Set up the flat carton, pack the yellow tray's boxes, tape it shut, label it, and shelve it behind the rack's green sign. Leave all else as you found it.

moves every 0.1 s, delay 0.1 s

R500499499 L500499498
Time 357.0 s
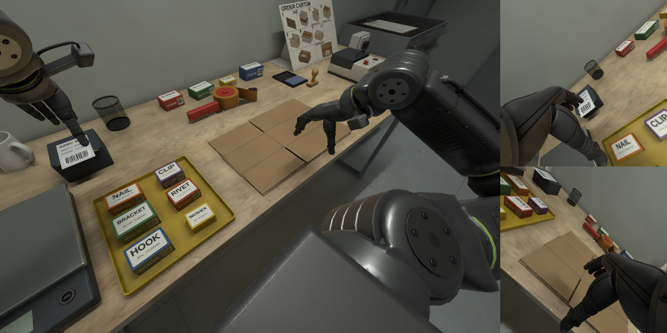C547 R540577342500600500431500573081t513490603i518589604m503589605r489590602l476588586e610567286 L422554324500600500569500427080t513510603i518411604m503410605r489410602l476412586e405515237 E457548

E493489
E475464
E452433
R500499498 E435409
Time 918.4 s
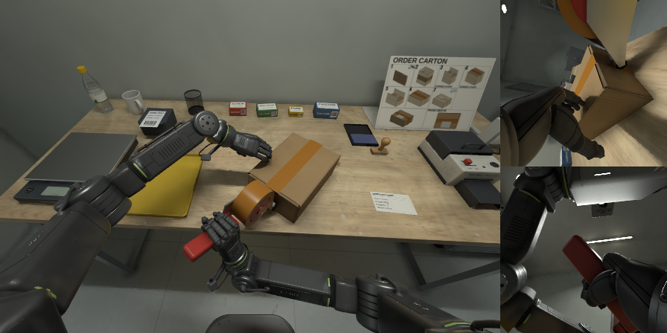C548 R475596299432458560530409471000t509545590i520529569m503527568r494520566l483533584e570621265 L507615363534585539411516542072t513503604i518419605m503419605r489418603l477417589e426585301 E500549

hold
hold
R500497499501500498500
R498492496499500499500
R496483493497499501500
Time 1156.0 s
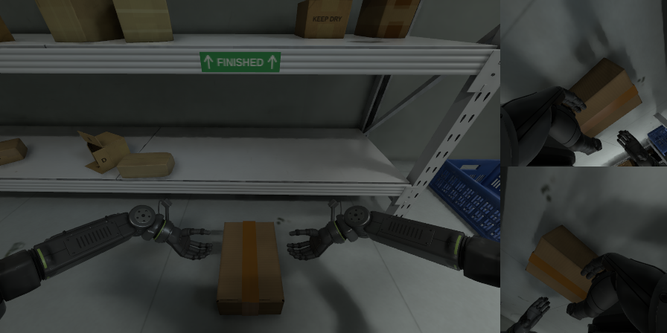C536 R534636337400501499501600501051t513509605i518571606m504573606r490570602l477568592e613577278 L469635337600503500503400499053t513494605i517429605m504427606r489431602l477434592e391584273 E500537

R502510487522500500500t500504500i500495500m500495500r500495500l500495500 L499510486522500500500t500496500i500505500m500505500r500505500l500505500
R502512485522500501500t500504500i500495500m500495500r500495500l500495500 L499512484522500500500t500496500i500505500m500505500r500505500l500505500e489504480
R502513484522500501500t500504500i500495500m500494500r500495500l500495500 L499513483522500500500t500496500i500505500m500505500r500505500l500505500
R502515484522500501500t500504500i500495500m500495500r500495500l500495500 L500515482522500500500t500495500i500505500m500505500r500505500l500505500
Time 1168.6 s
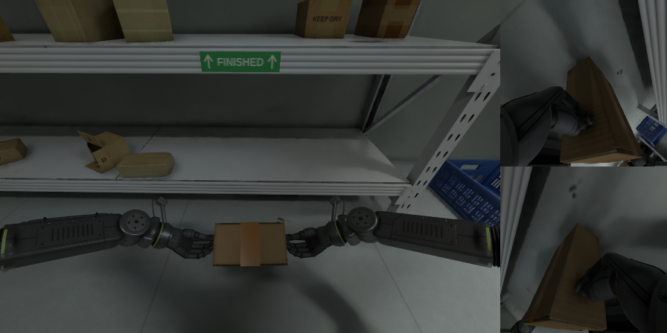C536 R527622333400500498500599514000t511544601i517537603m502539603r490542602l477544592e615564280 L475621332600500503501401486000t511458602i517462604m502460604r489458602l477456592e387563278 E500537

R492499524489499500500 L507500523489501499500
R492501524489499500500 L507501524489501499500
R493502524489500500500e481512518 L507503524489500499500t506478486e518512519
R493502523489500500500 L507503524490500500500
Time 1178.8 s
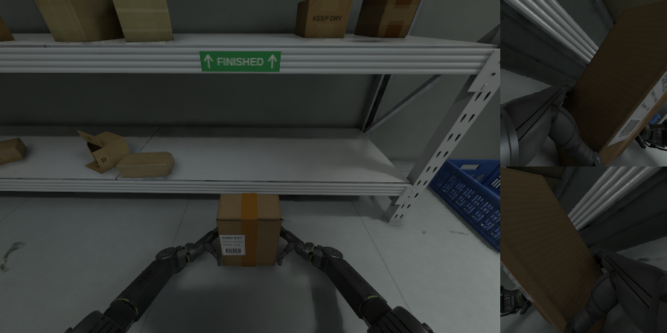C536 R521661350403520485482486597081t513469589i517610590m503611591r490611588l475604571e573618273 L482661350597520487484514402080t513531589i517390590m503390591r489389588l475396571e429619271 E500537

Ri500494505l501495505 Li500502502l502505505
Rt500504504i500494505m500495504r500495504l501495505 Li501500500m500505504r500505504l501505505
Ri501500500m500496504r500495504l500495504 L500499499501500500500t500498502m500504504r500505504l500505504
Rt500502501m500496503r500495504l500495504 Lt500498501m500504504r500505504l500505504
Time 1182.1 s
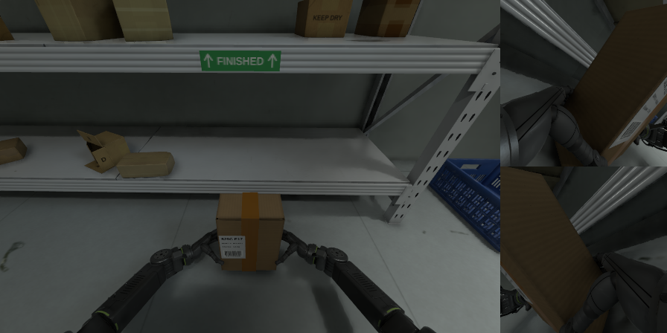C536 R521656345403520484482491598081t511483600i516599596m502596602r489594600l476591583e583619265 L482655344597519486484509402080t512516600i517397594m502401600r489403598l477406582e419619263 E500537

R496497499500500501500i501493503r501496501
hold
hold
R496497497498500500500 L503496498499500500500
R496496494496500500500 L503496495496500500500
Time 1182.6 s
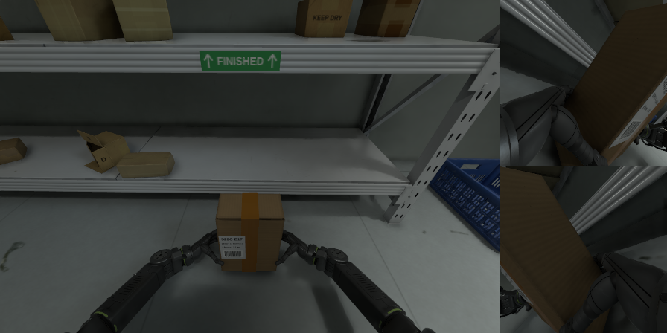C536 R521656345403519484482491598081t511483600i516599596m502596602r489594600l476591583e583619264 L482655344597519486484509402080t512515600i517397594m502401600r489403598l476406581e419619262 E500537

R496495490492500500500 L503495491492500500500
R497493487489499500500 L504494487489500500500
R497492485486499500500t504530506i502494503r500495502 L503493485487500499500
R497492484485500500500 L503491484485500499500
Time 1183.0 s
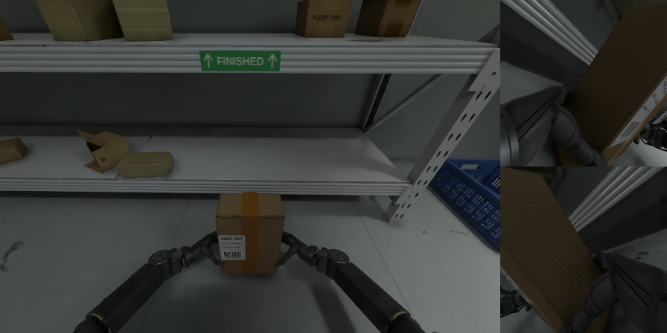C536 R521655342403518482482501598081t511483600i516599596m502596602r489594600l476591583e589618262 L482654341597518484484499401080t512515600i517397594m502401600r489403598l476406581e414618260 E500537

R497492484485500500500 L502491484485499500500t505472505i501506503m501512503r500504502
R497491484485500500500 L502491485485500500500
R497490484485500501500i502494503m501485503r500497501 L502491485485500500500
R497490484485500501500 L502491485485500499500t505473505m501513503r500506502
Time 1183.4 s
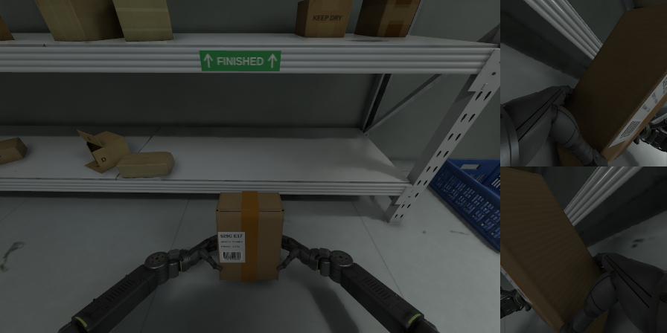C536 R521652337403515480482518597081t512483600i516599596m502596602r489594600l476591583e596615260 L482652336597514481484482403080t512515600i516397594m502401600r489403598l476406581e407614258 E500537

R497490484485500500500 L502491484485500500500
R498490484485499500500 L502491485485500500500e480481503
R497490484485499500500 L502490485485500500500
R496490484485500500500 L503490485485500500500t503474505
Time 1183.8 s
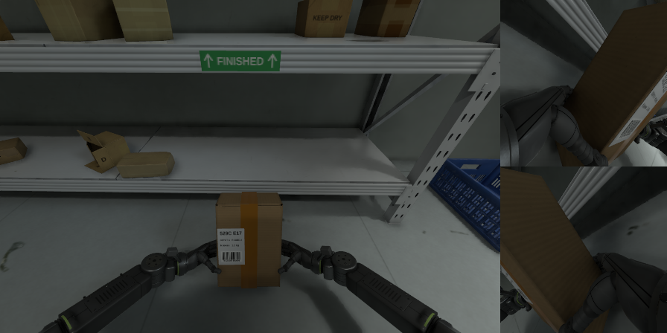C536 R521650332403511477482535592081t512483600i516600596m502596602r488595600l476591583e602610260 L482650331597511479484466407080t513514600i516397593m502401600r488403598l476406581e400609258 E500537

R496489484485500500500t503528505i502494503m501484503r501495502 L503489486485500500500
R496488484485500500500 L503488487485500500500
R496487485485500501500 L503487486485500500500
R495487486485499501500r500496501 L503488486485500500500
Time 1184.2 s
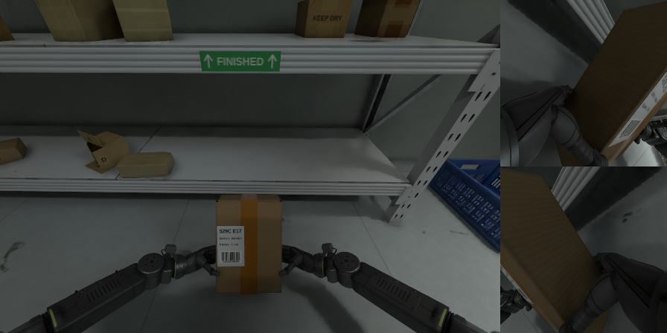C536 R521647327403507476483550585081t512484600i517600596m502597602r489595600l476591583e608604261 L482647326597507477484450415080t513514600i516397593m502401600r488403598l476406581e395603260 E500537

R495487488485499500500 L503489489485500500500t502474505r501506502
R496488491485499500500 L503490492485500500500
R496488494485499500500t502528505m501483503r501494502 L503490495485500500500
R497489495485499501500e505484513 L503489496485500500500
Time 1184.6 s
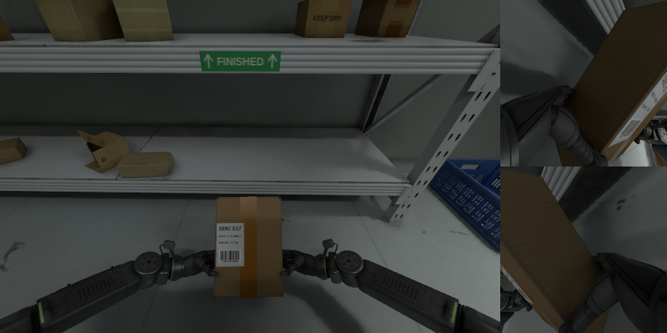C536 R521644323403503475483564575081t512484600i517601596m502597602r488595600l476591583e611598263 L482644323597502477484436425080t512515600i516397593m502401600r488403598l476406581e392597262 E500537

R496489496485500501500t502527505r501492502 L503489496485500500500
R496489496485500500500 L503488496485500500500
R496488496485499500500 L503489497485500500500t501475505i502506503m501514503
R497488496485499500500t501527505i501494503r500494502 L503488497485500500500e497485512
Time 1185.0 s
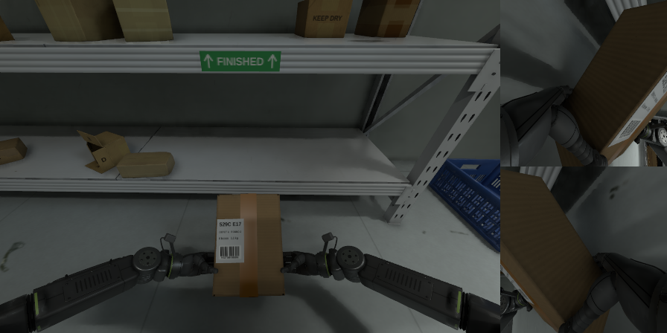C536 R521641322403499476483576563081t512484600i517601596m502597602r489595599l476591583e613593266 L481641321597498477484424437080t512514600i516397593m502400600r489403598l476406581e390593265 E500537

R497488496485499500500 L503488497485500500500
R497488496485500500500 L503488498485500500500
R497488496485500500500 L503488498485500500500
R497488497485500500500 L504487498485500500500
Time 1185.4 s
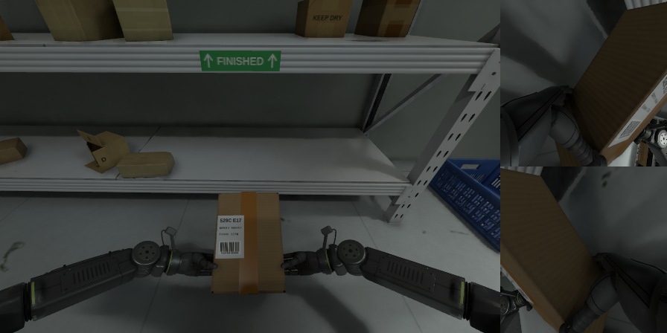C536 R521638321403495476483586549081t512484600i517601596m502597602r488595599l476591583e614590269 L482637320597494478483414451080t511514600i517397593m502400600r489402597l476406581e389588268 E500537

R496488498485499500500m502481503r501492503 L504487498485500500500
R496488499484499500500 L503487499485500500500
R496488499484500500500 L503487499485500500500
R496489499485500500500 L503487500485500500500
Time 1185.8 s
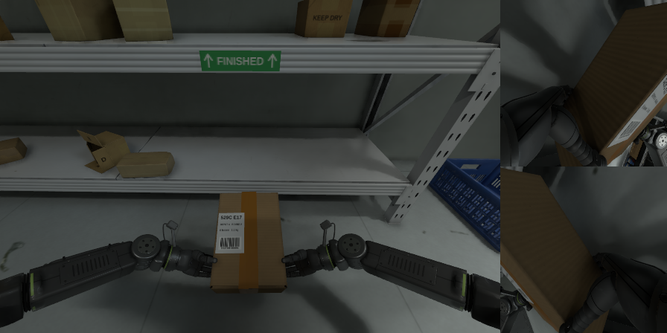C536 R521634320403490477483593533081t512484600i517601596m503597602r489595600l476591583e614587271 L482634320597490479483407467080t511514600i517397593m503400600r489402597l476406581e389585270 E500537

R496489500487500500500 L504488501487500500500
R497490500489500500500 L504490501489501500500t502476505r501508503
hold
hold
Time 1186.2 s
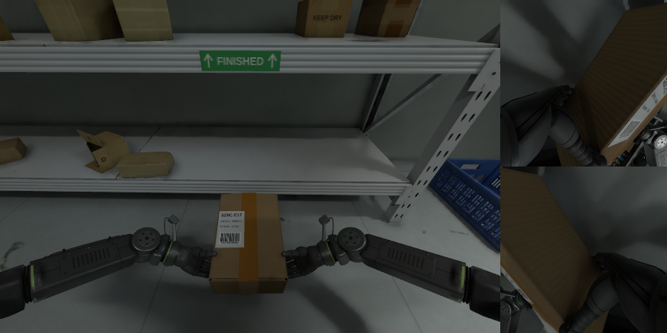C536 R521632320403487479483597519081t512484600i517601596m503597602r489595600l476591583e614586272 L482631320597487481484403481080t512514600i517397593m503400600r489402597l476406581e389584272 E500537

Rt501525505
R496497500
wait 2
R496496499 L503496500
R496491499e498493503 L503491500e501492502
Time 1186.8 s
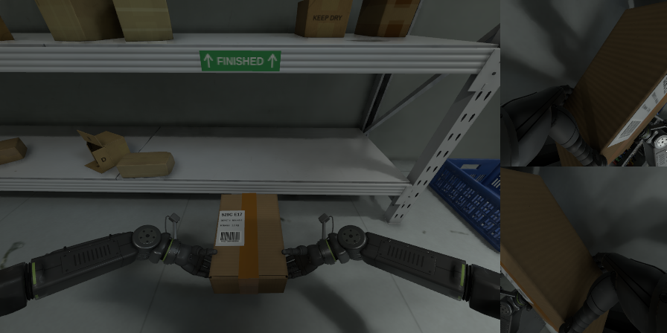C536 R521631320403487479483597518081t512484600i517601596m503597602r489595600l476591583e614585272 L482631320597487480483403482080t512514600i517397593m503400600r489402597l476406581e389584272 E500537

R496484499e498486503 L503484500e501485502
R496476500e498478503 L503476500e501477502
R496470500e499474503 L503470500e501473502
R496465500t501527505m500480503r500490503l500498502e500471502 L503465500t503477505i501505503m500515503e500470501
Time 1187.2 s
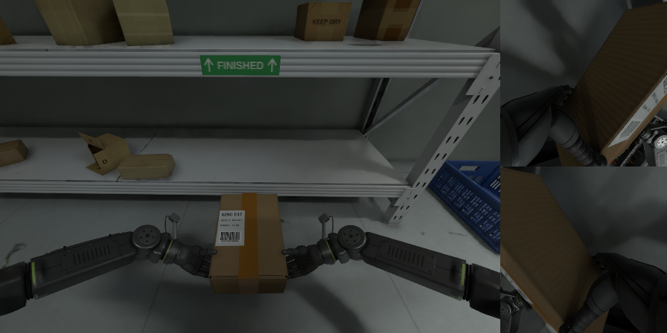C536 R521631320403487479483597518081t512483600i517600596m503597602r489595600l476591583e614584272 L482631320597487480483403482080t512514600i517397593m503400600r489402597l476406581e389582272 E500537

R497464499e500470502 L503464500e500470501
R497466499e499471502 L503467500e500471501
R497469499e498473502 L503469499e501472501
R496470500e498473502 L503470499e501472502
